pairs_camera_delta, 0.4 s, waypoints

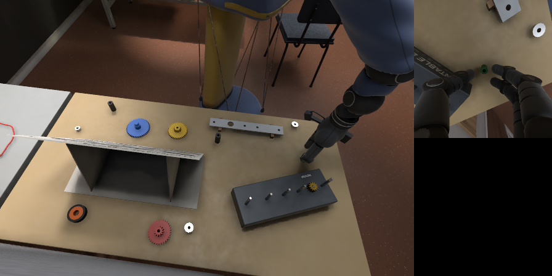R 347 48 692, -4 53 85, 66 -62 42, 32, tips 0 -28 176, 15 27 178, -15 27 178. Base. Camera 1472, 4 -53 -85

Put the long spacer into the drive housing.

position x=-1 y=+2 z=+2 rotation rx=+0.0 ry=+0.1 rz=-0.1 grip=-4 thumb thumb_x=+0 thumb_y=+4 thumb_z=+0 index index_x=+0 index_y=-4 index_z=+0 middle middle_x=+0 middle_y=-4 middle_z=+0 | base forward=+0 left=+0 turn_left=+0.0
